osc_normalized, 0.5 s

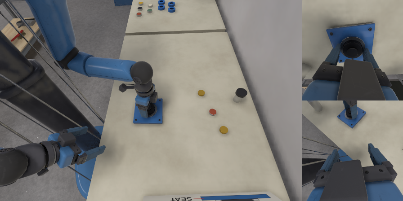R 237 24 127, 4 70 -71, 100 -5 0, 94. L 261 277 33, 0 0 -100, 34 -94 0, 72. Base. Camera 540 35 634, -40 39 -83, 76 64 -7

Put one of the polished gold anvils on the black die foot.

[0.000, 0.000, 0.000, 0.000, 0.000, 0.000, -1.00, 0.000, 0.000, 0.029, 0.000, 0.000, 0.000, -0.44, 0.000, 0.000, 0.000]
